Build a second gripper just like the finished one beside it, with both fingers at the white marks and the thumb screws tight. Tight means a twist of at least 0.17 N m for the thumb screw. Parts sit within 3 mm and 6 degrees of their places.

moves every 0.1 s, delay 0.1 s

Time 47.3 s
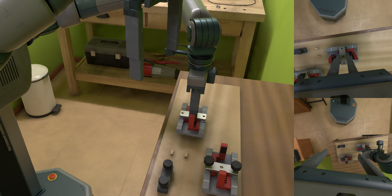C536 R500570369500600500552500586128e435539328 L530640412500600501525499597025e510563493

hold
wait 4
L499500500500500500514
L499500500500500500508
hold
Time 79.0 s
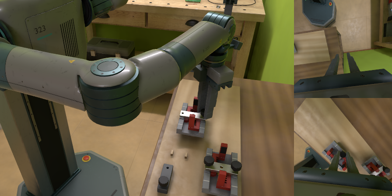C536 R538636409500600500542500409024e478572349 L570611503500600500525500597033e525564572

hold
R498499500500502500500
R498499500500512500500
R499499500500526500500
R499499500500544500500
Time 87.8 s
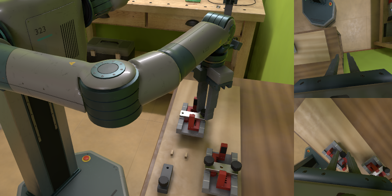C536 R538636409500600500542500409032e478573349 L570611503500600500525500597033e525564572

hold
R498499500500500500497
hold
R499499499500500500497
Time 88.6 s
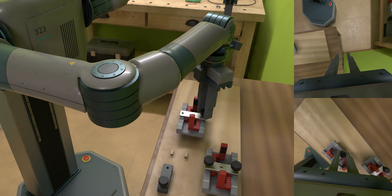C536 R538636409500600500541500409024e478573349 L570611503500600500525500597033e525564572

R498499500500544500500e500498501
R498499500500557500500 Le501497499
R498499500500565500500
R498499500500569500500
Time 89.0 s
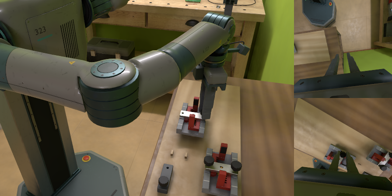C536 R538636409500600500491500400024e478572349 L570611503500600500525500597033e525564572

R499499499500571500500
R499499499500571500500
R499499499500571500500e501497501
R499499499500571499500 Le501500498
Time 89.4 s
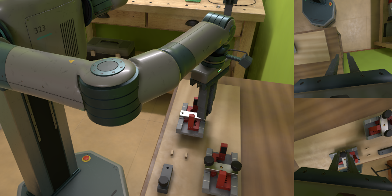C536 R537636410500600500421500439024e478572348 L570611503500600500525500597033e525563572

R499499499500571499500e501495502
R499499500500570500500
R499499500500570500500
R499499500500571500500e501496503
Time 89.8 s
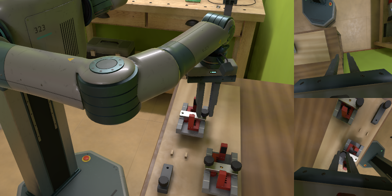C536 R538636410500600500401500516024e478571348 L570611503500600500525500597033e525564572

R498499500500571500500
R498499499500571500500
R498499499500570500500
R498499500500571500500e501496502
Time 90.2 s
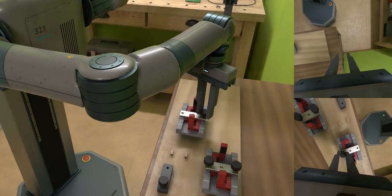C536 R538636410500600500445500583024e478570348 L570611503500600500525500597033e525564572

R498499500500571500500
R498499500500571500500e501494503
R498499500501570500500
R498499500501570500500
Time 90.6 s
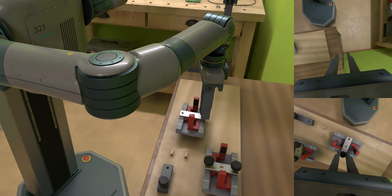C536 R538636410500600500523500597024e478568349 L570611503500600500525500597033e525564572

R498499500500571500500e501495503
R498499500500571500500
R498499500500571500500
R499500500500569500500e501494503
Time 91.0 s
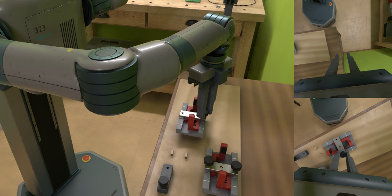C536 R538636409500600500587500549024e478566349 L570611503500600500525500597033e525564572

R499500501500560500500
R499500501500548500500
R499500501500531500500
hold
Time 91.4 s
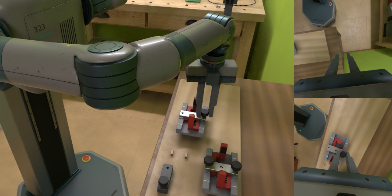C536 R538636409500600500599500485024e478564349 L570611503500600500525500597033e525563573

hold
hold
hold
hold
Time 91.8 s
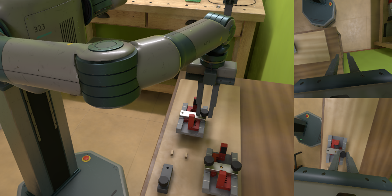C536 R538636409500600499597500476024e478564349 L570611503500600500525500597033e525563573

R499500500501500499508
hold
hold
hold
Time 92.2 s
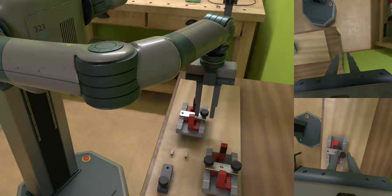C536 R538637410500600500597500476032e478564349 L570611503500600500524500597033e525563573

R498498500500493500500
R498499500500481500500
R499499500500464500500
R499499500500448500500e501505502
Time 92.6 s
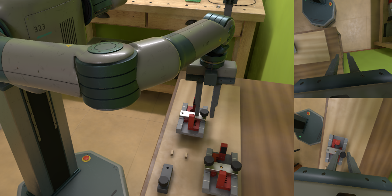C536 R538637410500600500600500494032e478565349 L570611503500600500525500597033e525563573

R499499499500437500500
R498499499500432500500
R498498500500430500500
R498499500500430500500e502505502
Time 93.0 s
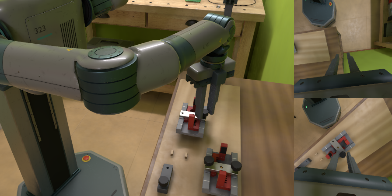C536 R538637410500600500577500564032e478567349 L570611503500600500525500597033e525564572

R499499500500430500500
R499499499500430500500
R499500500500429500500
R499499500500429499500e501505502
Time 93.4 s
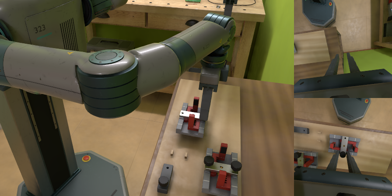C536 R538637410500600500506500600032e478569349 L570611503500600500525500597033e525564572

R498499500500429499500
R498498499500430499500
R498498499500430500500e502504502
R499499499499429500500
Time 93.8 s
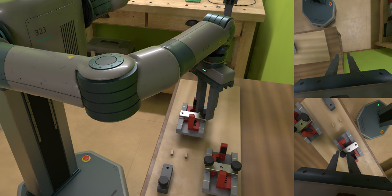C536 R538636410500600501431499572032e478570348 L570611503500600500525500597033e525564572

R499500500499429500500
R499500500500429499500e502504502
R498500500500430500500
R498499499500430500500
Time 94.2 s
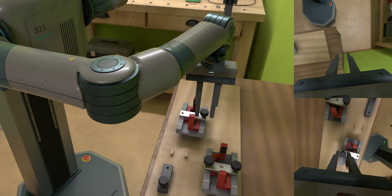C536 R538637410500600500400500498032e478571348 L570611503500600500525500597033e525563572

R498499500500429500500
R499499500500429500500e501503502
R499499500500429499500
R499499499500430499500
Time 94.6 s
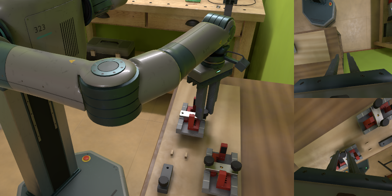C536 R538637410500600500433500425032e478572349 L570611503500600500525500597033e525563572

R499499499500430500500
R499499499500429500500e501502502
R498499500500435500500
R498498500500445500500
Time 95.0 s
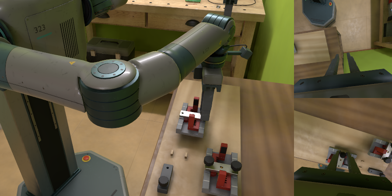C536 R538637409500600500508500400032e478573348 L570611503500600500525500597033e525564572

R498498500500460500500
hold
hold
R499499500500497500500
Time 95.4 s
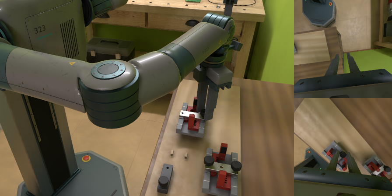C536 R538637409500600500541500409032e478574348 L570611503500600500525500597033e525564572

hold
hold
hold
R498499500500500500497
hold
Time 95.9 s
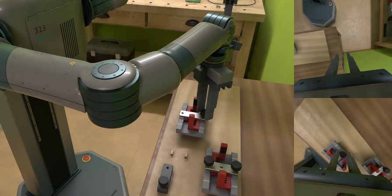C536 R538637409500600500542500409032e479574349 L570611503500600500525500597033e525564572

R498499500500500500497
hold
R499499499501500500497
hold
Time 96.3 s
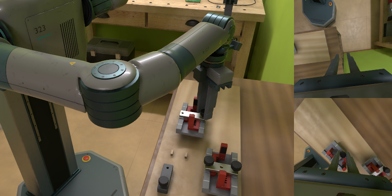C536 R538637409500600499542500409025e479574349 L570611503500600500525500597033e525564572

R499499500500502500497
R498499500500513500500
R498499500500527500500
R499499500500544499500e500497501
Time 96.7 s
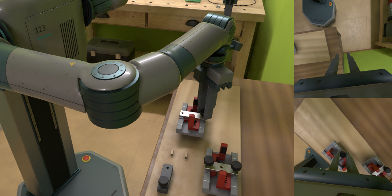C536 R538637409500600500535500406024e478574348 L570611503500600500525500597033e525564572

R499499500500557500500
R499499500500566500500
R498499500500569500500
R498499500500570500500e501497501
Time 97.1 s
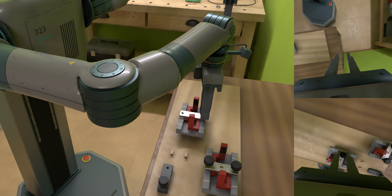C536 R538637409500600500471500404024e478573348 L570611503500600500525500597033e525564572

R498499500500571500500
R498499500500571500500
R498499500500571500500e501497502
R499499500500571500500
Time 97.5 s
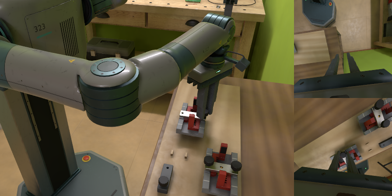C536 R538637410500600500410500456024e478572348 L570611503500600500525500597033e525563573

R499499500500571500500
R499498500500570500500e501497503
R499498500500570500500
R499498500500571500500
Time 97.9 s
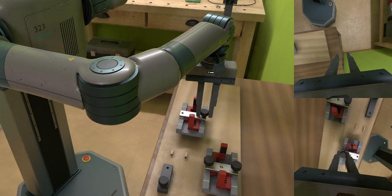C536 R538637410500600500407500536024e478571348 L570611503500600500525500597033e525564572

R498498500500571500500e501495502
R498498499500571500500
R498498499500571500500
R499499499500571500500e501496502
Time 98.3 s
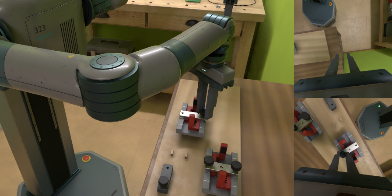C536 R538637410500600500463500593024e478569348 L570611503500600500525500597033e525563573

R499499500500571500500 Le501502498
R499499500500570500500e500494503
R499498500500570500500
R498498500500570500500
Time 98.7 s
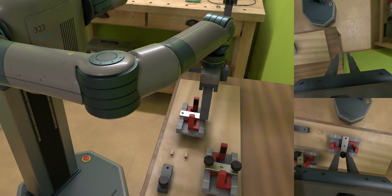C536 R538637410500600500543500590024e478567349 L570611503500600500525500597033e525564572

R498498500500571500500
R498498500500571499500e500494501
R499498500500569500500
R498498500500560500500
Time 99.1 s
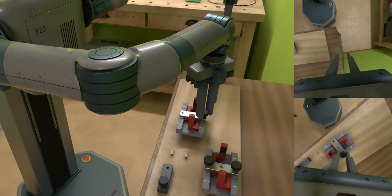C536 R538637409500600500595500530024e478565349 L570611503500600500525500597033e525563572

R498498500500549500500
R498498500500531500500
hold
hold
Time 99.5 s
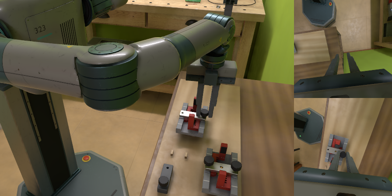C536 R538637409500600500598500479024e478565349 L570611503500600500525500597033e525563572

hold
hold
hold
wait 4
R498498500501500500507
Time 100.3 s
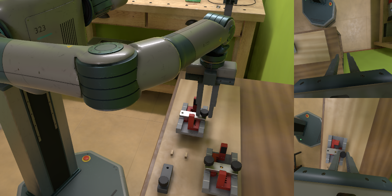C536 R538637409500600500597500476024e478565349 L570611503500600500525500597033e525563573

hold
hold
hold
R499499499500494500500e501498503
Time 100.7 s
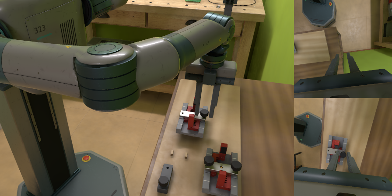C536 R538636409500600500597500476031e478565349 L570611503500600500525500597033e525563572

R499499499500482500500
R498499499500465499500
R498499500500449499500
R498499500500438500500e502506502
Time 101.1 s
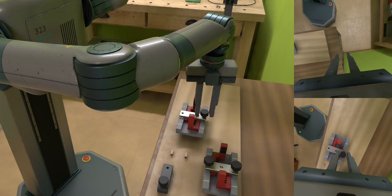C536 R538636409500600500600500510031e477565348 L570611503500600500525500597033e525564572

R499499500499432500500
R499499500499430500500
R498499500500429500500
R498499500500429500500e502506501
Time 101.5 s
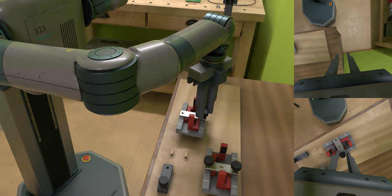C536 R538636410500600500562500578031e478567349 L570611503500600500525500597033e525563572

R499499499500429500500 Le502501499
R499499500500429500500
R499500500500430500500
R499499500500430500500
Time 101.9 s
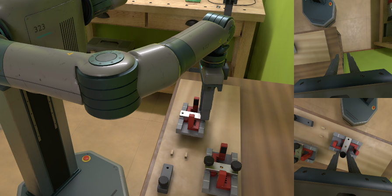C536 R538636410500600500485500599031e478569348 L570611503500600500525500597033e525564572

R499499499500430499500e501503502
R498499499500429499500 Le501500498
R498498500500429499500
R499497500500429500500
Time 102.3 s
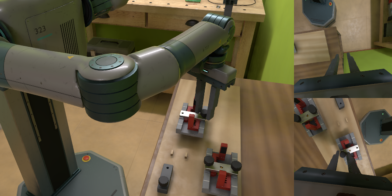C536 R538636410500600500417500556031e478570348 L570611503500600500525500597033e525564572

R499499500500429500500
R499499500500430500500
R499500500500430500500e502503502
R498500500500430499500 Le501500499
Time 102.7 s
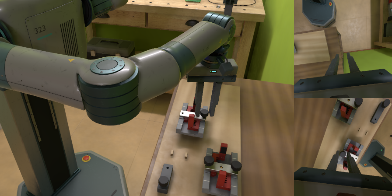C536 R538636410499600500402499478031e478572348 L570611503500600500525500597033e525563572

R499499500500429499500e501501502
R498500499500429499500
R499498499500429500500
R498499500500429500500
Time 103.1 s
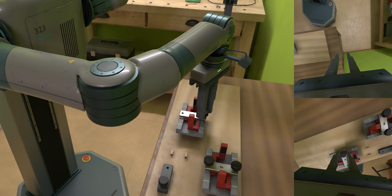C536 R537636410500600500450500413031e478573348 L570611503500600500525500597033e525564572

R498499500500430500500e501502502
R499499500500435499500
R499499499500445499500
R499499499500460500500
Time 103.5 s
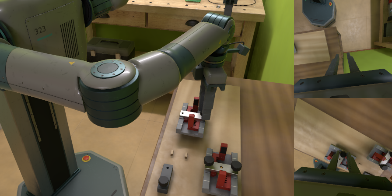C536 R538636409500600500523500403031e478573348 L570611503500600500525500597033e525564572

R498499499500478500500
hold
R498499500500497500500
hold
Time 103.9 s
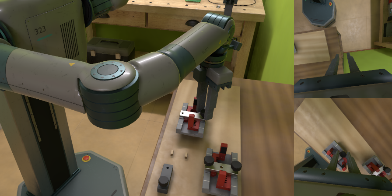C536 R538636409500600500542500409031e478574348 L570611503500600500525500597033e525564572

hold
R499499500
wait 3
R499499499500500500497
hold
hold
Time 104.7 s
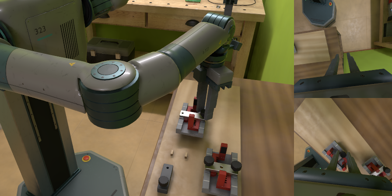C536 R538636409500600500542500409028e478574349 L570611503500600500525500597033e525564572

R499499500500500500497
hold
R498499500500500499497
hold
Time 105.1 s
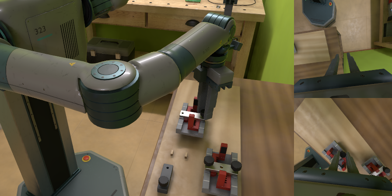C536 R538636409500600500542500409024e478574349 L570611503500600500525500597033e525564572

hold
R498499500500502500500
R499499500500513500500
R499499500500527500500e501498502
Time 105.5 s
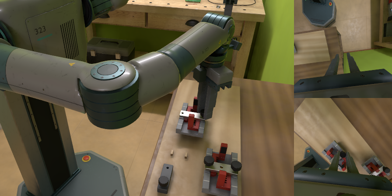C536 R538636409500600500541500409024e478574348 L570611503500600500525500597033e525564572

R499499500500544500500
R498499500500557500500
R498499500500565500500e501498502
R498499500500569500500
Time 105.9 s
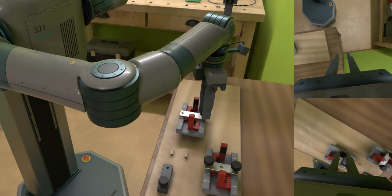C536 R538636409500600500491500400024e478573348 L570611503500600500525500597033e525563573

R498499500500571500500
R498499500500571500500e501498502
R498499501500571500500
R499499501500570500500
